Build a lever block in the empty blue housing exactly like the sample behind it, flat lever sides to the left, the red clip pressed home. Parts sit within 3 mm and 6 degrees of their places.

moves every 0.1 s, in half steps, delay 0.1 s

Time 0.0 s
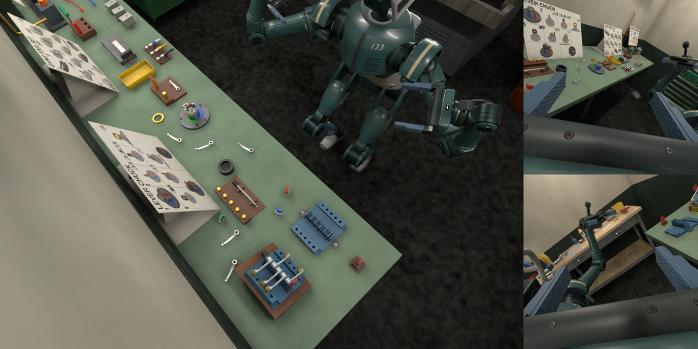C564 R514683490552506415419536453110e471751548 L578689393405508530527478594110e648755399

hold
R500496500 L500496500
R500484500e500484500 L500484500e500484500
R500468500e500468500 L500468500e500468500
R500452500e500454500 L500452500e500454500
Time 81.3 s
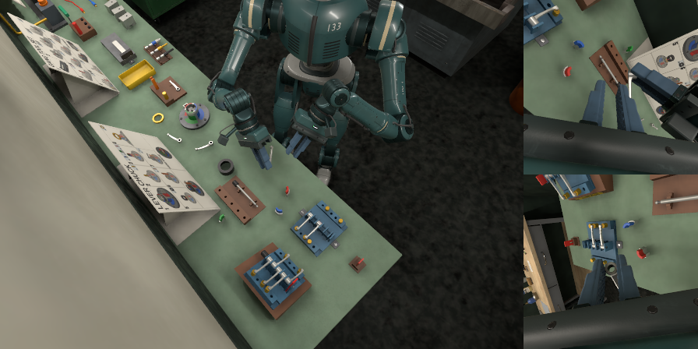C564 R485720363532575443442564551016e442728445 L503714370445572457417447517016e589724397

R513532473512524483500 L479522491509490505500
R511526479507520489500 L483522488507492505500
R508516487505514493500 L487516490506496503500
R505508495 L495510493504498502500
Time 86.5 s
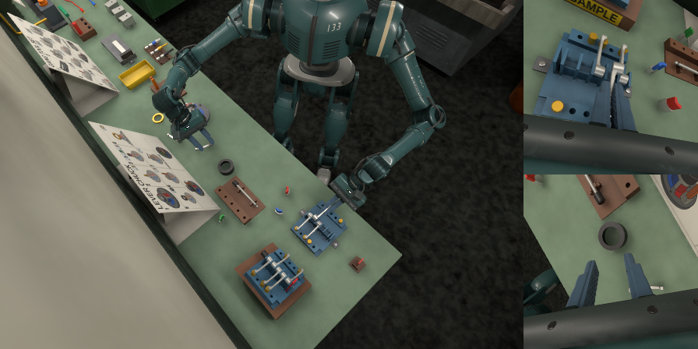C564 R430737396539590479413529461034e410718475 L529753336433563461435476572004e619732411

R452518535496466514500e482480530
R453518537496466514500e480474532
R451516537496464514500
R451516537494464513500
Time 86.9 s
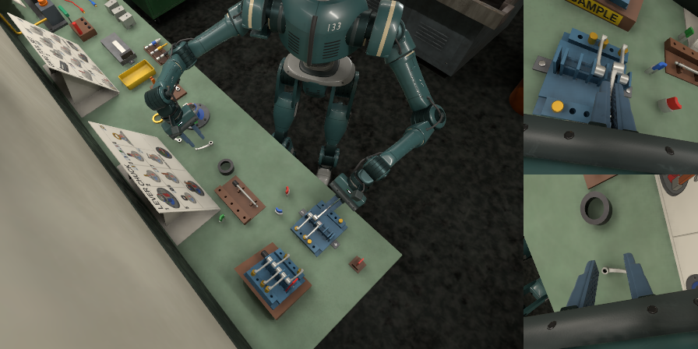C564 R420741404534593486422519440034e406715481 L529753336433563461435476572004e619732411

R450516534494466515500
R451516537496466516500
R451516537496466514500
R449520536496464514500
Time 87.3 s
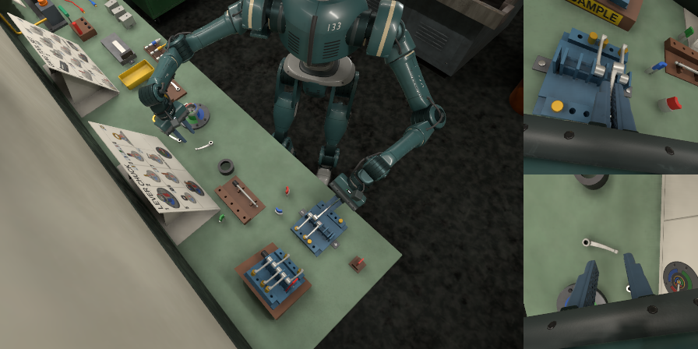C564 R410744411527596490439510422034e404713487 L529753337433563461435476572004e619732411

R450522534496466514500
R456532531497468512500
R467550524497474510500
R480558516497484508500
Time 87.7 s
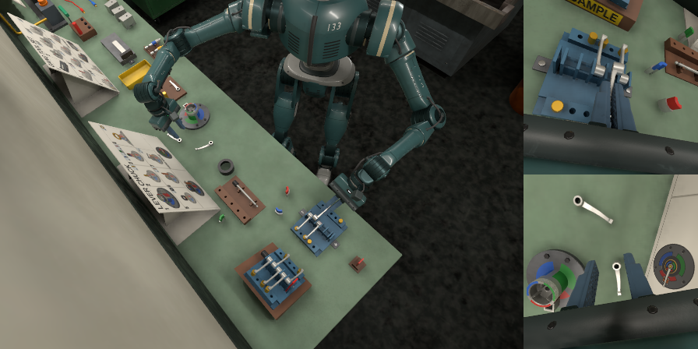C564 R400749418520598494460502409034e402711494 L529753336433563461435476572004e619732411

R491552507
R498534502500498502500
hold
hold
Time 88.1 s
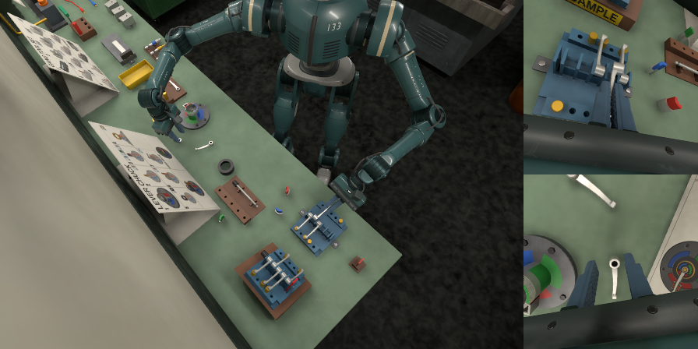C564 R397760420517598494466500406034e402713497 L529753336433563461435476572004e619732411

R500500500
hold
L500502500
L500506498
L500508498
L502508498
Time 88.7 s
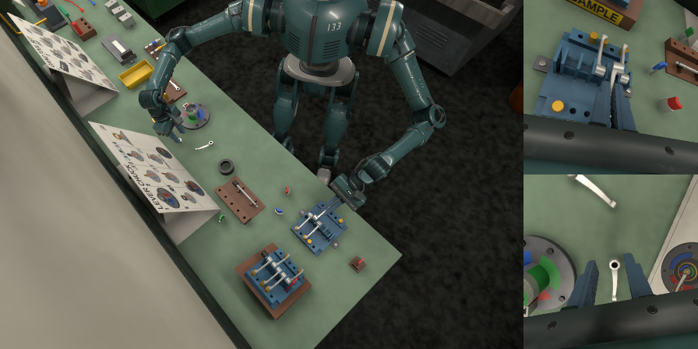C564 R397760420517598494467500406034e402713497 L529754336433563461435476572004e619732411

L502508498498500498500
L502506498493500493500
L500508500487500486500
L500510500482500484500
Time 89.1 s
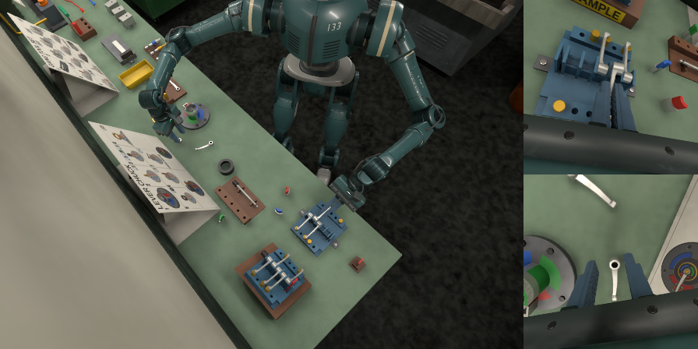C564 R397760421517598494467500406034e402713497 L529755336434563459435479573004e619732411

L500514500482500482500
L500518500486500484500
L500518500489500489500
L500508500493500493500
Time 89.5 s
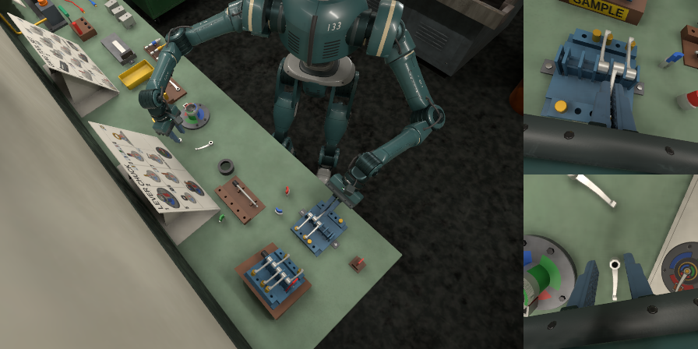C564 R397760421517598494466500406034e402713497 L529757336441565451434496575004e618733411

hold
hold
R498518498500496500494
R498534498500494500500
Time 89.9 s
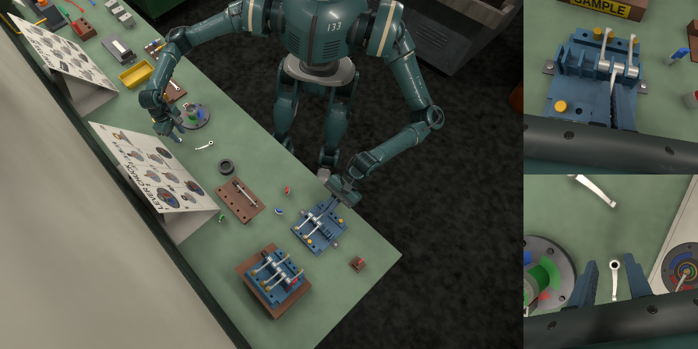C564 R397760420517598494467500406034e402713497 L529758336443565449434500575004e618733411

R498538498500494500500
R498530498
R500518500
hold
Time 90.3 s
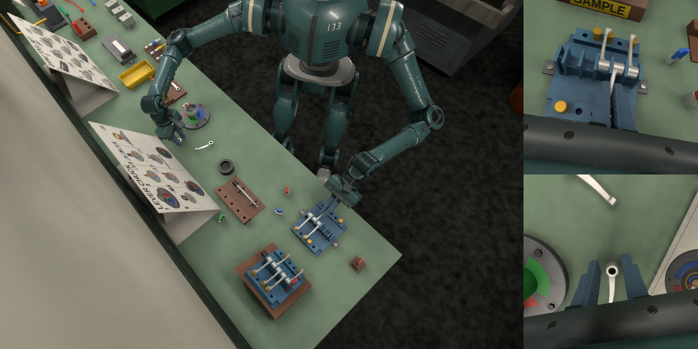C564 R396767420518598494470500405028e403715496 L529758336443565449434500575004e618733411

R500500500
R500500500500500500472 L500500500500498500514
L500500500500498500505
L500500500500500500500
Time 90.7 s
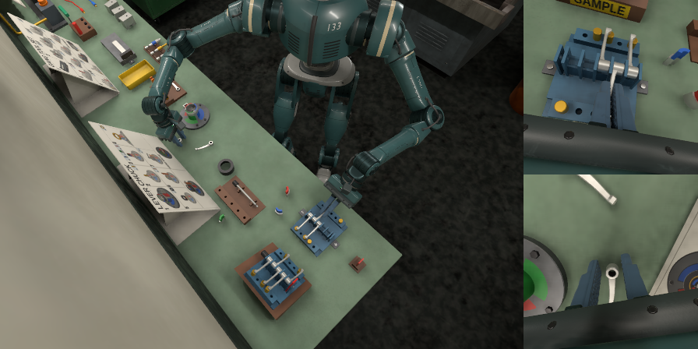C564 R396768420517598495470500405023e403715496 L529758336444565449433500574004e618733411

hold
hold
hold
R498474500 L500490500
R500448498 L500478500
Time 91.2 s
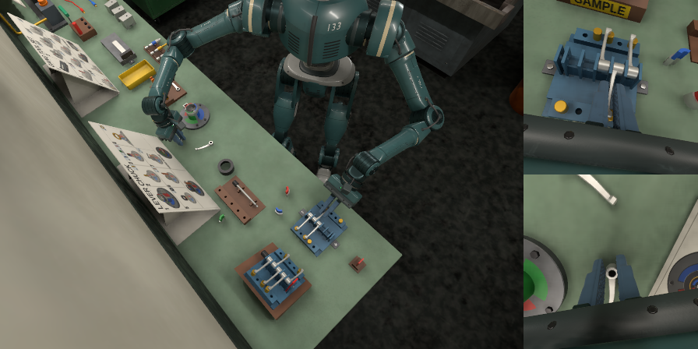C564 R397768420518598495470500405016e403715496 L529758336444565449433500574008e618733411

R511424489498504496500 L502464500
R531420479499510490500 L502460502500500502508
R555432464496518485500 L497454506501500506500
R574452450494526481500 L493454511503500510500
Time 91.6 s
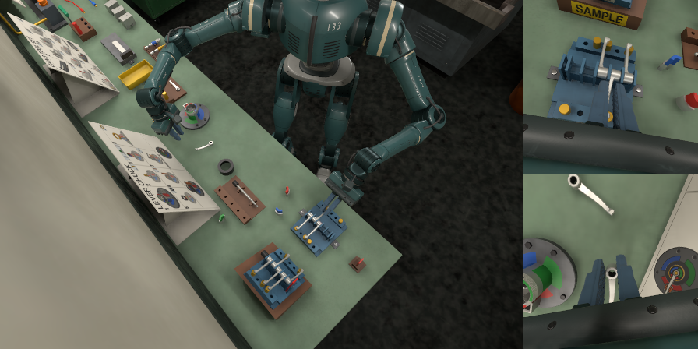C564 R399754418520598493467500406016e402712494 L529751336443565449433500574008e619731410

R581466445494530479500 L490458517502500514500
R581468443495530477500 L487466521504500517500
R581470445495530477500 L487476523504500519500
R581470443494528479500 L486478520504500521500
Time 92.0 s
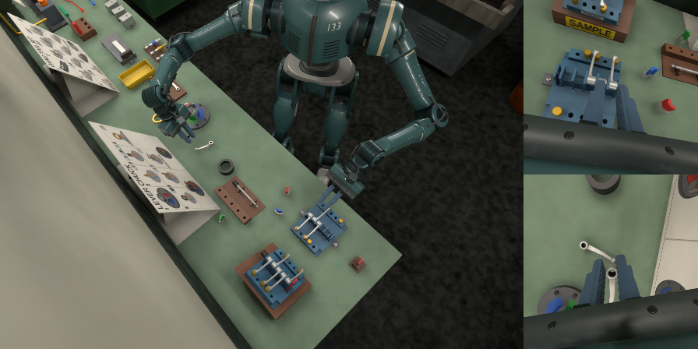C564 R415745407532594484449503414016e404714487 L527743340437560450433492574016e620730410

R581470443492528479500 L486478520504500521500
R581470443492530479500 L487476523506500521500
R579470443493530477500 L487476525506500521500
R579470441495530477500 L487478523504498519500
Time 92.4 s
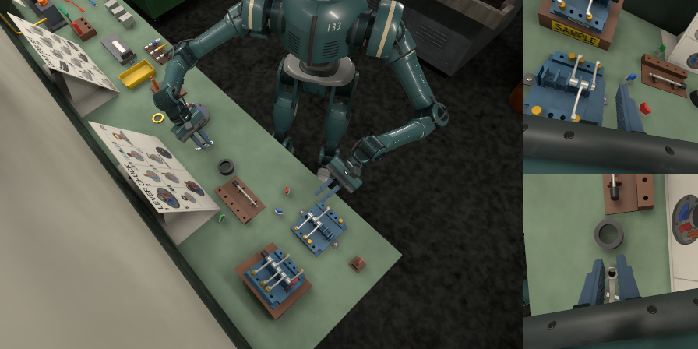C564 R432739395541587472433509427016e407717480 L524738344429552452435480574016e622732413

R579470443494530479500 L487478521504498519500
R581470443492530479500 L487478523504500521500
R579470445492530479500e529522461 L486478520504500521500
R579470445494530479500 L486480518504500521500
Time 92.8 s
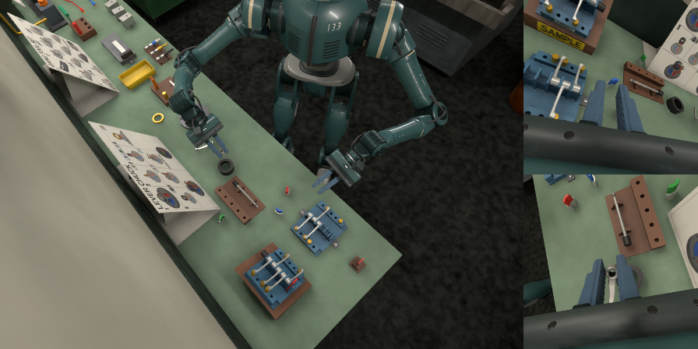C564 R449733383547579459420517442016e412720472 L522734349423543453438469572016e623735416

R579470445494528479500 L484480516504500521500
R577468445492528479500 L484480514504500521500
R577468445493530477500 L482482512504500519500
R577468443493530477500 L481488508506500519500
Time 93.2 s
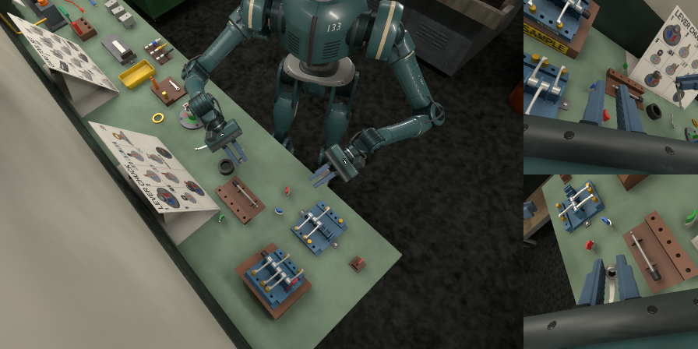C564 R466727371548569446413528459016e419724463 L519729353417532454444458571016e622738418

R575468442494530479500 L480492502506500521500
R573472442494530479500 L478494495504498521500
R571478442492530479500 L477496491502498516500
R564488439492530479500 L479498491502500514500
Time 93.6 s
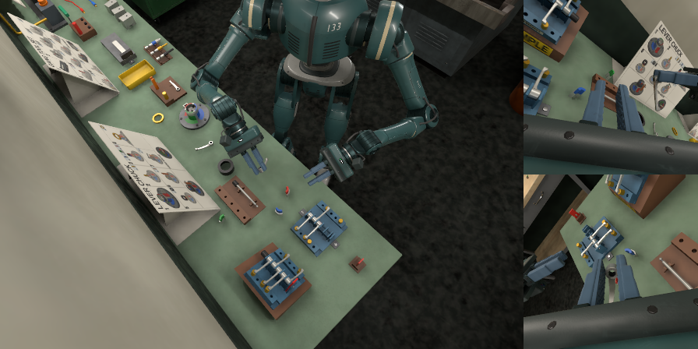C564 R482720359545559433412540477016e428725453 L514728353414522454450448569016e619742420

R550504437494528479500 L483500492503500512500
R538518438496524481500 L485500492503500510500
R522524450495518487500 L489500495501500508500
R512520465497514492500 L492498497501500506500
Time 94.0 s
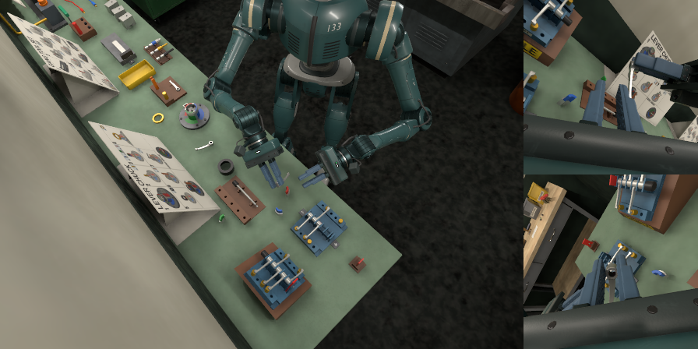C564 R494720346539550423415553492016e440728446 L510727351412515454455442568016e615745420

R504512482 L496500500
hold
hold
R498500502
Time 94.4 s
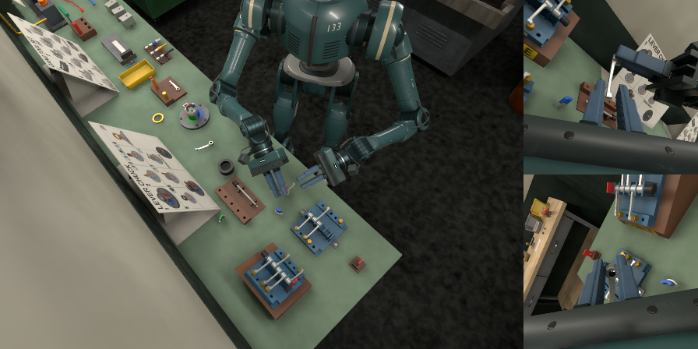C564 R496723341536548420417556496016e444729444 L509727351412512454457440568016e614745420

hold
hold
L483502490500500502500
L466504482
L458504481498498502500
